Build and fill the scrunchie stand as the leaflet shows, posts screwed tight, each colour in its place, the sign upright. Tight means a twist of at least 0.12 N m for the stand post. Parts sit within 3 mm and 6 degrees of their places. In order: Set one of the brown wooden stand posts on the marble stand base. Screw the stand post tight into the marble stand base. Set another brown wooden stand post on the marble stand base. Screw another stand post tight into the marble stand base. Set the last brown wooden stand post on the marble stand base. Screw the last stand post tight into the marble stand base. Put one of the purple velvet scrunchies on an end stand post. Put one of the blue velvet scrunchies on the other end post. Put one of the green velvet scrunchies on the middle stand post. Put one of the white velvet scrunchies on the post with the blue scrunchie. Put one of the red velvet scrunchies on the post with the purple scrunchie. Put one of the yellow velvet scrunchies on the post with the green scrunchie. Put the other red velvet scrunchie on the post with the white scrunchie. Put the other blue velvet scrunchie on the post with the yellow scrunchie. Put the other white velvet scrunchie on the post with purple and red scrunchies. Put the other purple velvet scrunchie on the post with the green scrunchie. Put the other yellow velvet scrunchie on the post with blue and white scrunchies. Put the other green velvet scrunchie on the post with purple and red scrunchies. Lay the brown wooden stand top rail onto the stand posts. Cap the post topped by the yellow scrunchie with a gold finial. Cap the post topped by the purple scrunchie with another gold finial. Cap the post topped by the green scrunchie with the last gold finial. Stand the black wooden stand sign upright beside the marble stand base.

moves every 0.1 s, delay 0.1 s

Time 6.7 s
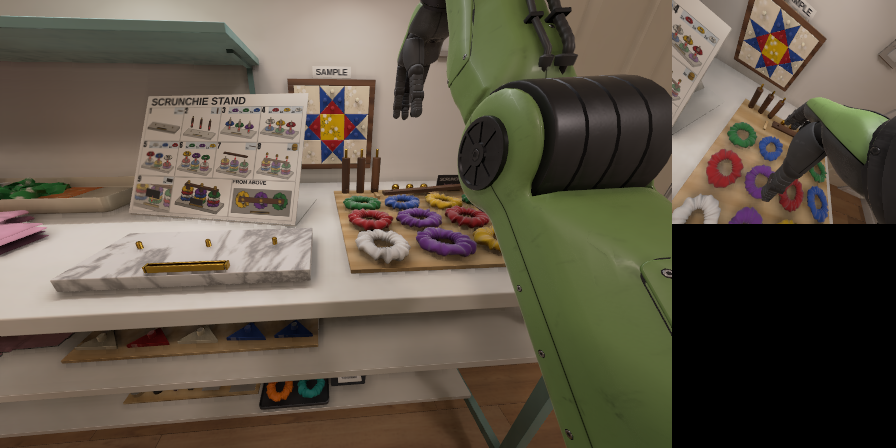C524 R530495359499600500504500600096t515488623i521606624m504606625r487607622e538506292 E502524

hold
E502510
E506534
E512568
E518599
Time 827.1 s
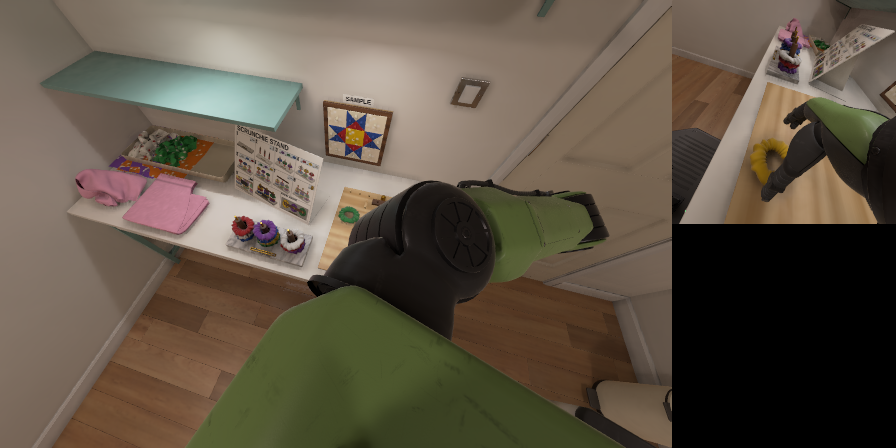C560 R551694315488597480413500549096t515488623i524606624m506606625r490540566e593581295 E442560

hold
R499502500500501500500
R500504500500503500500
R500507500500505500500
R500510500500507500500
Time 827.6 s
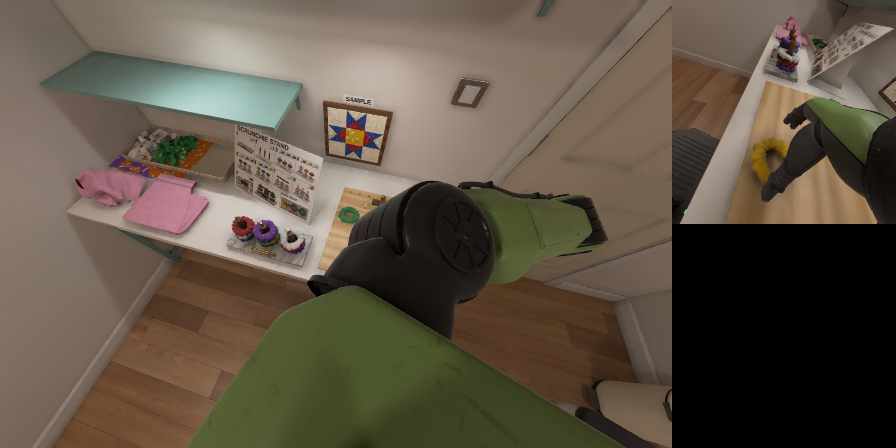C560 R551696315487597480415500553096t515488623i524606624m506606625r490540566e593582294 E442560

R499513500500508500500
R500515500500509500500
R500515500500509500500
R500514499500507500500
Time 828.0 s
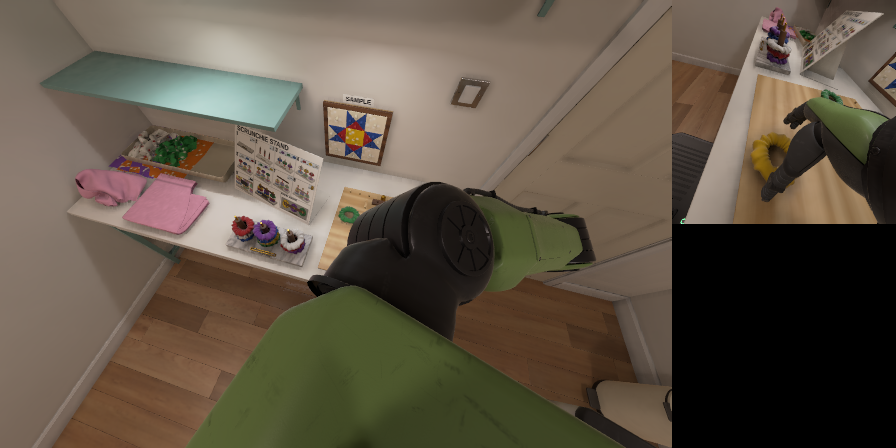C560 R551701315485597482422499563096t515488623i524606624m506606625r490540566e591589288 E442560

R500511499500505500500
R500508500500504500500
hold
hold
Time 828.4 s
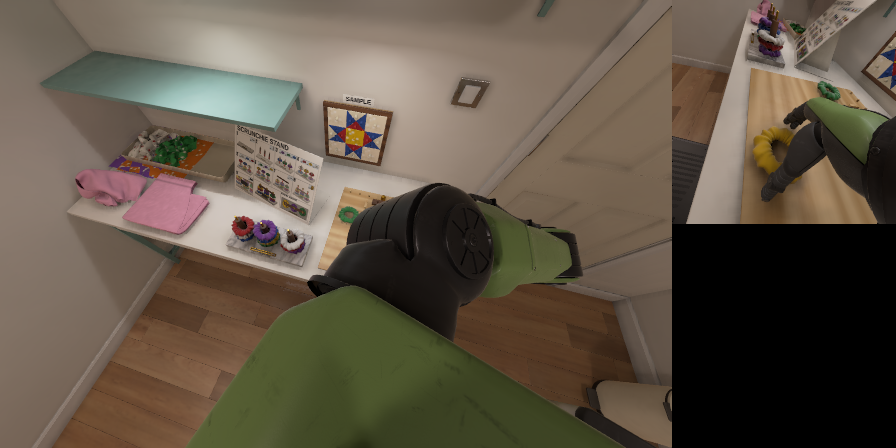C560 R551705315483597483426499568096t515488623i524606624m506606625r490540566e590592285 E442560

hold
Rt500510501i500491501m500492500
Rt500513501m500488500
Ri500492501m500488500
Rt500507501i500494500m500495500
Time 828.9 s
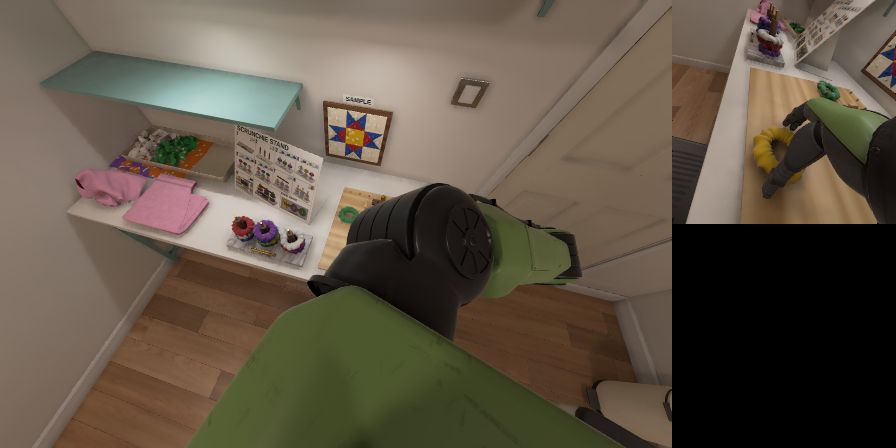C560 R551705315484597483426499568086t515496624i523598625m506598625r490540566e590592285 E442560

Rt500497501i500498500m500499500
Rt500499501i500497501m500497500r500500499
Rt500504501i500496501m500495500r500500497
Rt500510502i500493501m500493500
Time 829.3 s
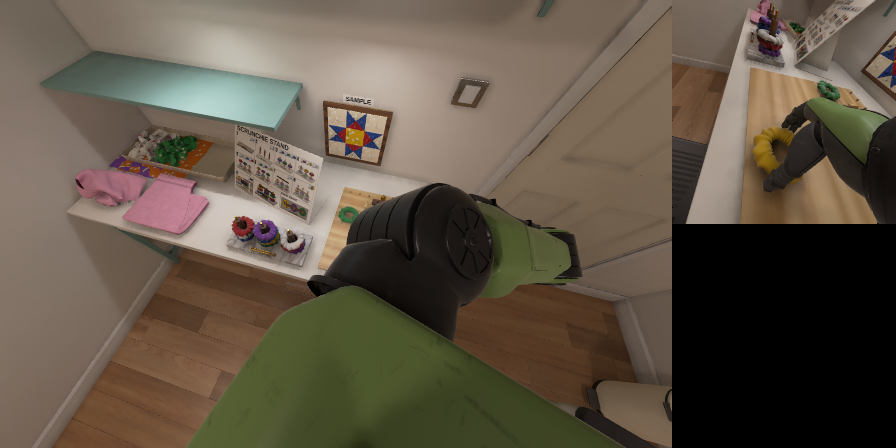C560 R551705315484597483426499568084t515496625i523594626m506595625r490540565e590592285 E442560

Rt500510501i500495500r500500497
Rr500500497
hold
Rt500509501i500495500m500494500r500500497
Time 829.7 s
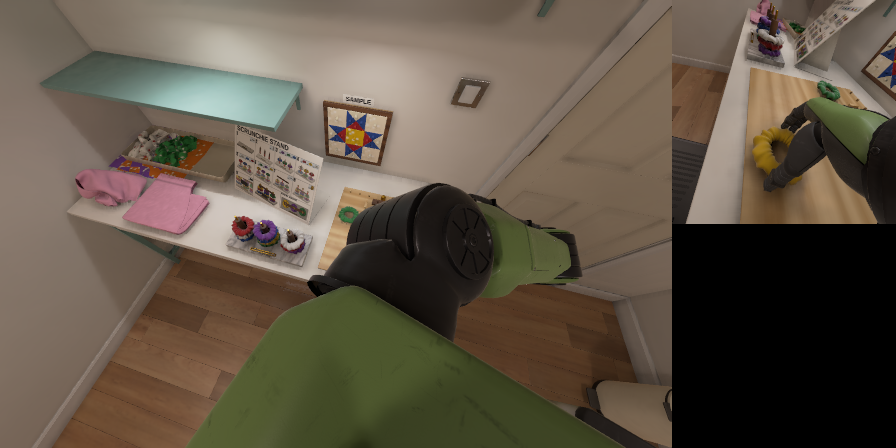C560 R551705315484597483426499568081t515498625i524592626m506594625r490540561e590592285 E442560

Rr500501497
R500498500500499500500
R500495500500497500500
R500491501500495499500t500510501r500501498
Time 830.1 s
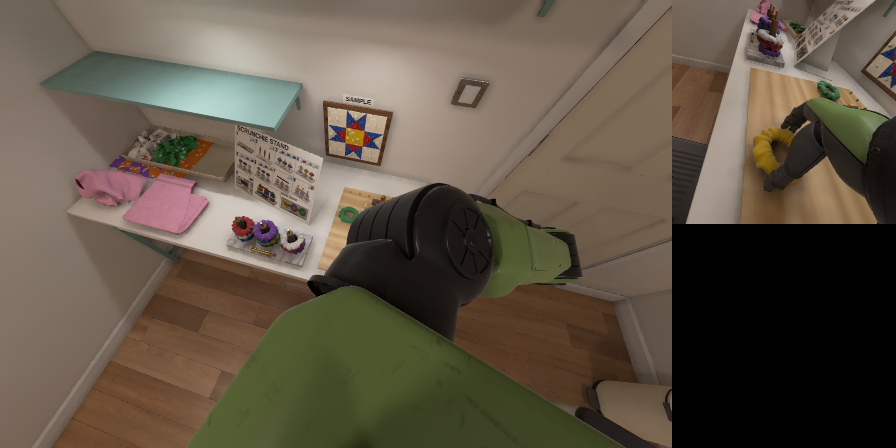C560 R551704315484597483426499567080t515497625i524592625m506594625r490541558e590591286 E442560

R499486501500493500500
R499485500500492500500
R499487499499493500500r500501499
R497490501499496500500
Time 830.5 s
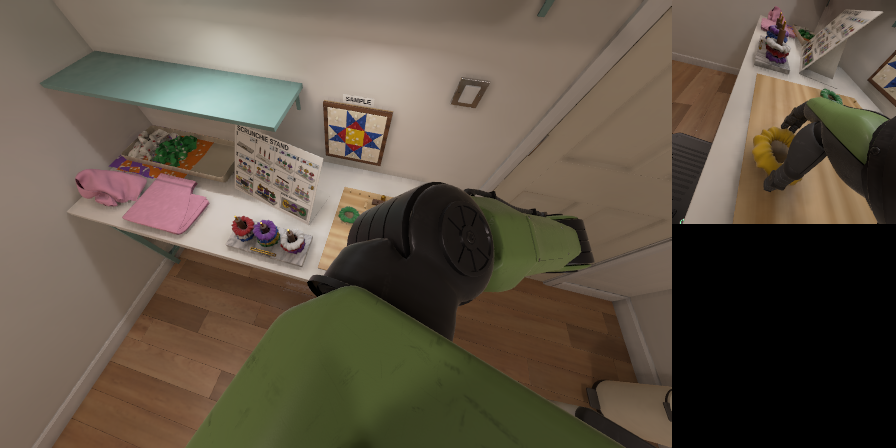C560 R551699315486597482419500559080t515498625i524592625m506594625r490542556e592585291 E442560

R493494504499499500500
R486496509499501500500
R479496513499502500500
R472495516500502500500
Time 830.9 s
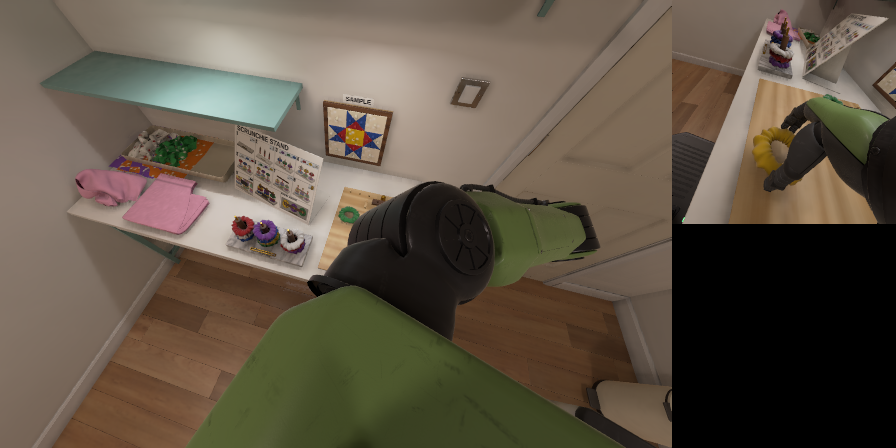C560 R547696318486597480419501558080t515498625i524592625m506594625r490543556e591584295 E442560

R466494519501502500500
R462493520502503501500
R458491521503503501500
R457490522504503501500
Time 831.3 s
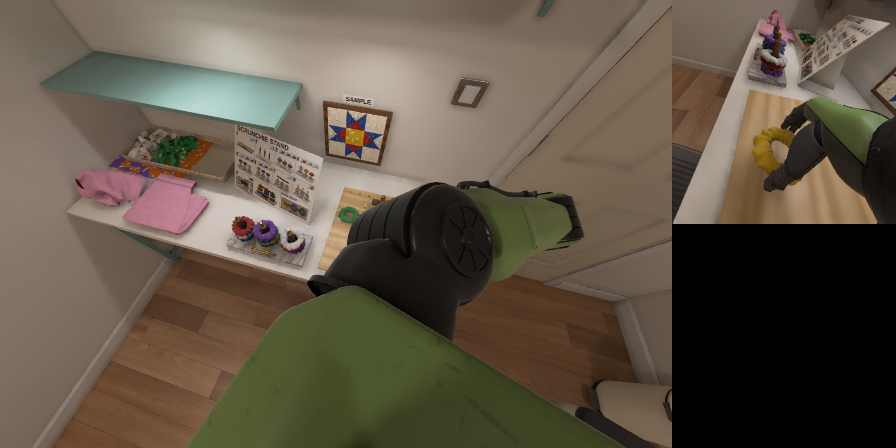C560 R532694326485597482421499561080t515498625i524592625m506594625r490543556e588586300 E442560

R457489522505503502500
R457488522505503502500
R458488523506504502500
R458487523507505502500
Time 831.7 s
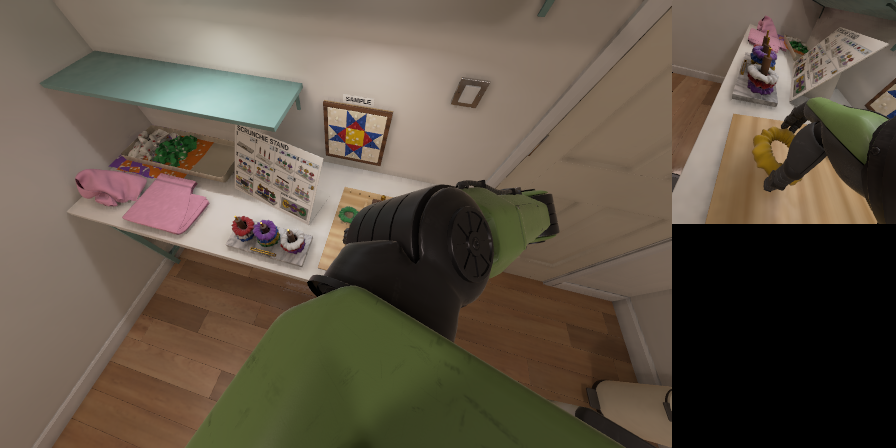C560 R513689335482598490424493564080t515498625i524592625m506594625r490543556e584590304 E442560

R458487523507505502500
R458486522507505502500
R459485522507506502500
R459484522507506502500
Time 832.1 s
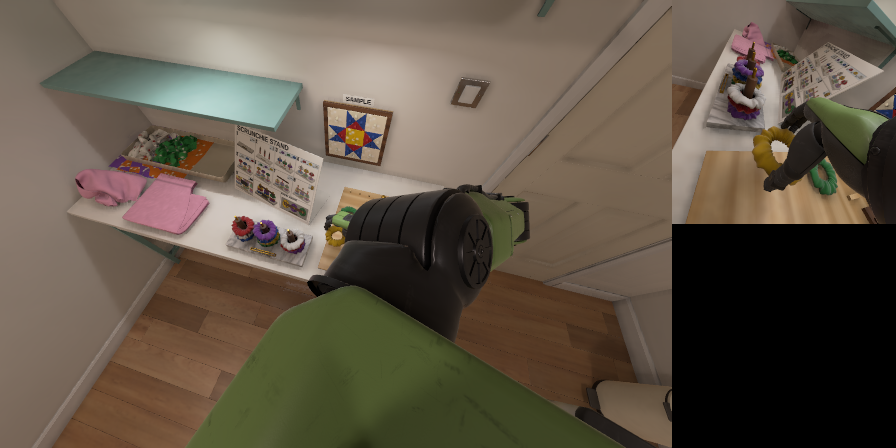C560 R496683346479598501429485569080t515498625i524592625m506594625r490543556e577599305 E442560

R459483522506507502500
R459483521505507502500
R458483520504508503500
R457483518503508503500
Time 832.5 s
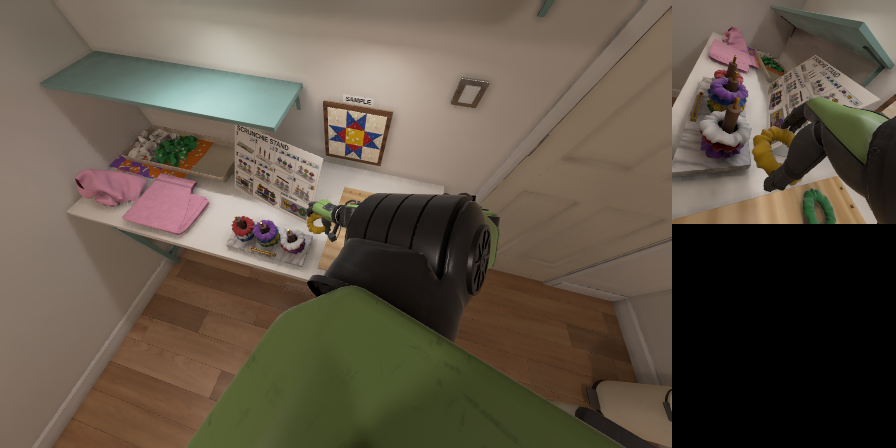C560 R479676355477597511437477574080t515498625i524592625m506594625r490543556e567609304 E442560

R455482515502508503500
R454482512500508504500
R453483510498508504500
R454484507496508504500
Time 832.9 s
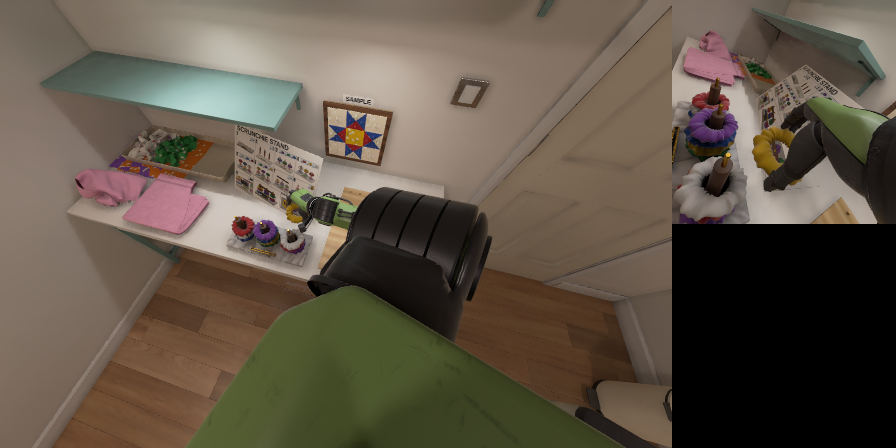C560 R460668361474595515448473581080t515498625i524592625m506594625r490543556e549621302 E442560

R455484504495507504500
R455486501494506504500
R452488499493505503500
R451492497492504502500
